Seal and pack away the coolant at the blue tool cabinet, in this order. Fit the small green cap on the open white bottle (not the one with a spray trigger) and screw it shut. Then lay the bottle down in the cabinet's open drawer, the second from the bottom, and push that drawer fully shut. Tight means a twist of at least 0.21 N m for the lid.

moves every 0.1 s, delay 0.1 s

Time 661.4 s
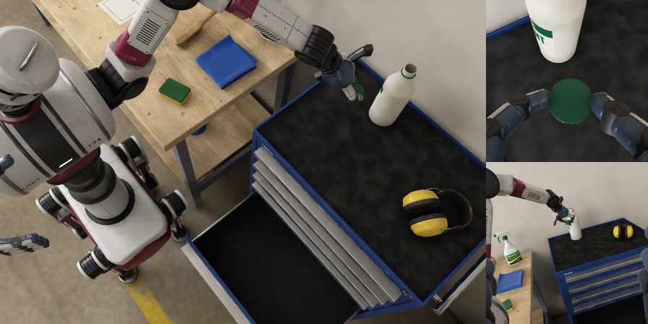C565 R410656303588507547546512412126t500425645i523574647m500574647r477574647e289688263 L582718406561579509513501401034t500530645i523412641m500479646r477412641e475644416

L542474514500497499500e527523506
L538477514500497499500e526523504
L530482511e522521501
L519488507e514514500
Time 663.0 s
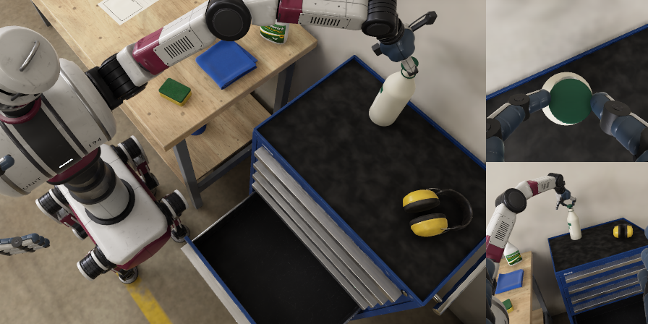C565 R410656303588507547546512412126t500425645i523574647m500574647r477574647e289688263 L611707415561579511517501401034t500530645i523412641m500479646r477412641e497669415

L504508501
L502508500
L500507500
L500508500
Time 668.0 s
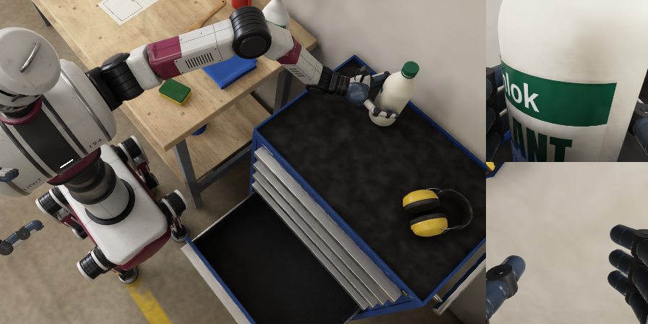C565 R410656303588507547465443574074t500453645i523545647m500545647r477545647e298699255 L616751414595500470470500405087t500554645i523452647m500450647r477452647e506693426

Lt500496500i500505500m500505500r500505500
Lt500496500i500505500m500505500r500505500
Lt500496500i500505500m500505500r500505500
Lt500496500i500505500m500505500r500505500
Lt500499500i500499500m500505500r500500499
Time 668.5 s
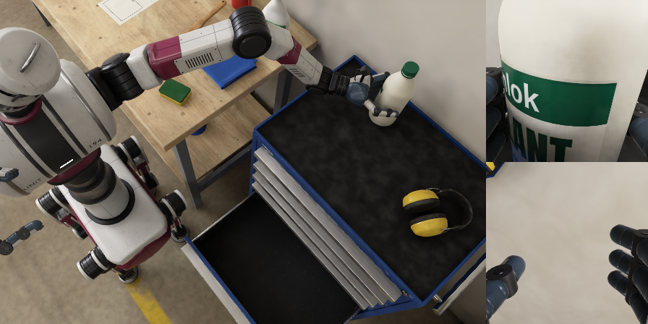C565 R410656303588507547465443574074t500453645i523545647m500545647r477545647e298699255 L616751414595500470470500405076t500551645i523456647m500457647r477456646e506693426

Lt500501500i500499500m500505500r500499500
Lt500491500i500505500m500504500r500505500
Lt500476497i500513499m500510499r500513499
Lt500462493i500520498m500518498r500519498
Rt500501500i500499500m500499500r500499500 Lt500463492i500521497m500520497r500520497
R502502500498499500500t500505500i500495500m500495500r500495500 L500494501t500465492i500524496m500524496r500524496
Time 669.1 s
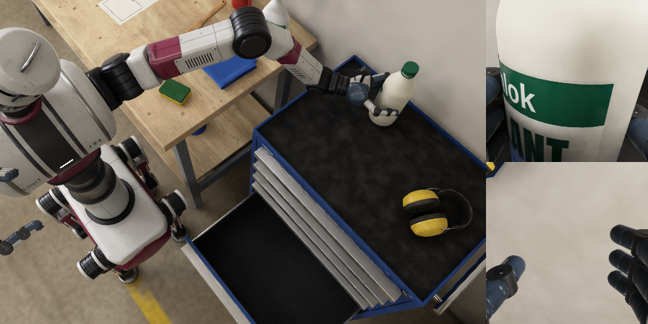C565 R410656303588507547465443574074t500453645i523545647m500545647r477545647e298699255 L616751414595500470470500405070t500544644i523457647m500457647r477457647e506693426

R505505499495499501500 L500484501
R508508497492499503500t500505500i500495500m500495500r500495500 L495474493500502499500t500466493
R509511496489499504500t500505500i500495500m500495500r500495500 L484469483500503500500
R511513496487498504500i500498500m500498500r500498500 L473474475500504500500
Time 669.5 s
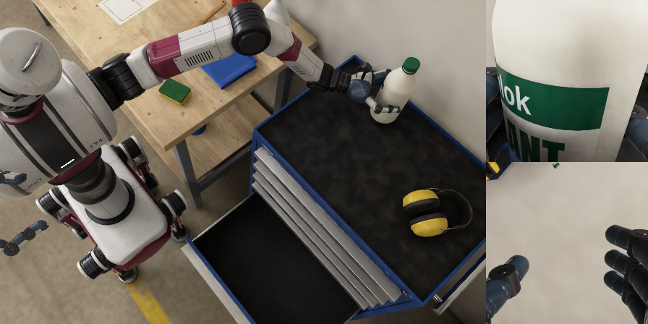C565 R413659302587514548465448578065t500458645i523540647m500540647r477540647e302697253 L615744413595500468468501405070t500544644i523457647m500457647r477457647e504685425

R513514496486498504500t500515498i500492499m500492499r500492499 L466485468500506500500e490469487
R514514496485498505500t500505500i500497500m500497500r500497500e521494495 L462495464500507500500
R513514496485497505500t500513498i500492499m500492499r500492499 L461498461500507500500
R513514495486497505500t500495500i500502500m500502500r500502500 L460499461500507500500
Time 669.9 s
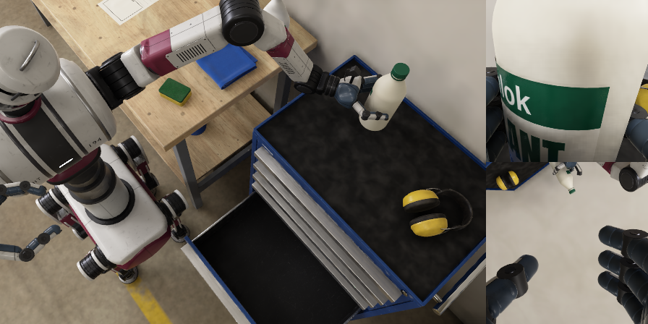C565 R418665301584530546465464586050t500467644i523535646m500535646r477535646e311695251 L600740400592500461461500408070t500544644i523457647m500457647r477457647e500674420

R513513495486497505500 L460498461500508500500
R513513496485496505500t500492501 L460498462500508500500
R513512496485495505500 L461498461500508500500
R513513495486495505500 L461498460500508500500
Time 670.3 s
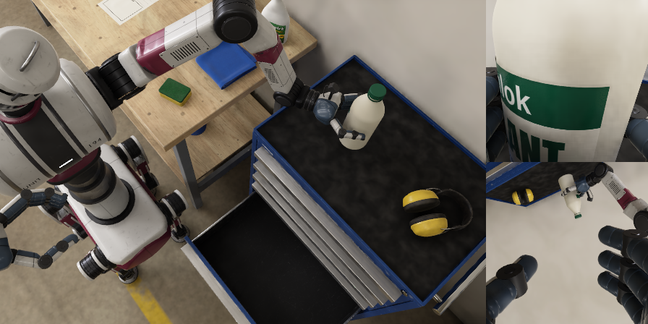C565 R424671298578545543462480590055t500463645i523536646m500536646r477536646e319691251 L583740384588500452452500412070t500544644i523457647m500457647r477457647e496667416

R513513495487495505500 L460498460500508500500
R513513496487495505500 L459499462501507500500e495491484
R514513496487494506500 L459499462501507500500e495492482
R514513495487494506500 L460499461500508500500e496494484
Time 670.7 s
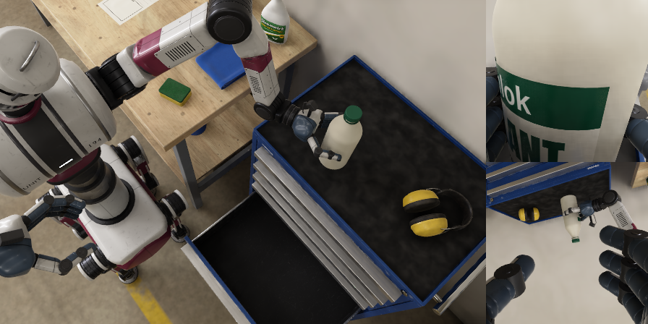C565 R430677296570559539455494589057t500462645i523536646m500536646r477536646e329687251 L566740368583501444444501417070t500544644i523457647m500457647r477457647e494663410

R514513496487494506500 L460499460500508501500e495494484
R514514496487493506500 L460499461500508501500e496496484
R513514496487493506500 L459499462500508500500e497498482
R514515497488492506500 L459501462500508500500
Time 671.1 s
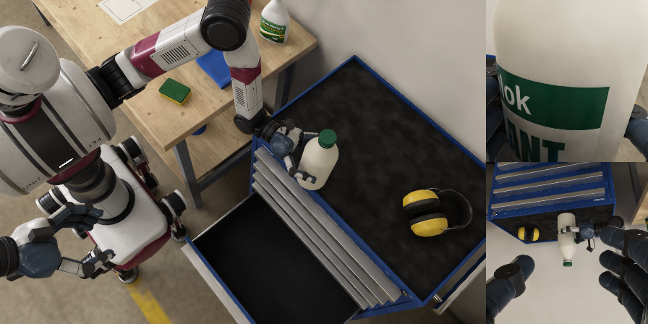C565 R436683294560572534446506584057t500462645i523536646m500536646r477536646e339683253 L549740352576501435435500424070t500544644i523457647m500457647r477457647e493662403

R515516497489492506500 L460504462500508500500
R515516497489492506500 L460507463500508500500
R515516497488492506500e527496507 L460509464501508500500e501509474
R516517498489491507500 L460512465501509501500e500512469
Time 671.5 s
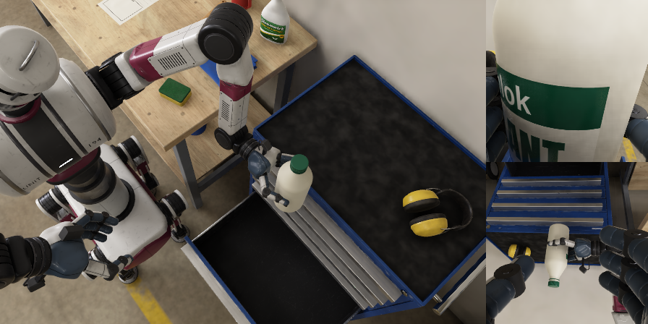C565 R442690292549583528435513575057t500462645i523536646m500536646r477536646e349681255 L531742336569501428428501431070t500544644i523457647m500457647r477457647e493665393

R516518498490491507500 L460515466500509501500
R517519499490491507500 L460518467500508501500
R517520499490491507500 L461520468500508500500
R518521500490490508500 L462521469501509500500
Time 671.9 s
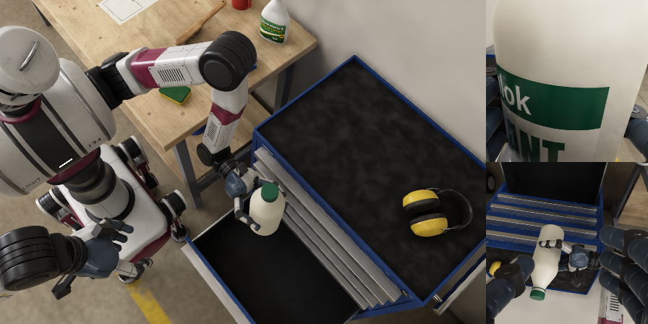C565 R449698291536591521424516563057t500462645i523536646m500536646r477536646e361680259 L514750322561501420420500439070t500544644i523457647m500457647r477457647e494673380

R518522499491490508500 L462522469501509500500
R518522500491490508500 L462522469500509501500e494523465
R518523500491490508500e531505516 L462522469500508501500
R520524501492490508500 L461521469501508500500
